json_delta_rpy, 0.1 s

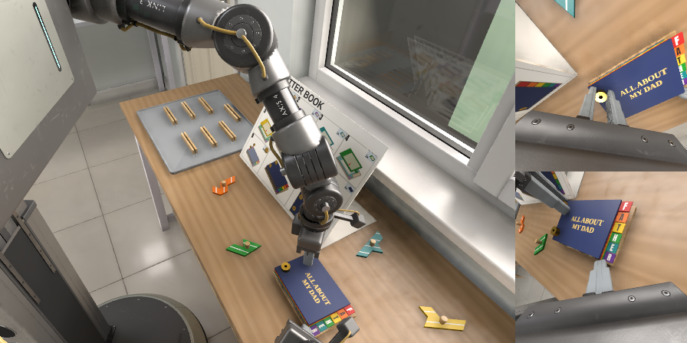R 543 -133 22, 6 69 -72, 83 -43 -35, 0. L 565 33 45, 0 0 -100, -31 -95 0, 19. Base. Camera 454 -448 730, -1 75 -67, 100 1 0

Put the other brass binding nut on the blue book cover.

{"left": {"position": {"x": -1.1, "y": -0.5, "z": 0.0}, "rotation": {"roll": 0.0, "pitch": 0.0, "yaw": -10.9}, "grip": 0.09}}
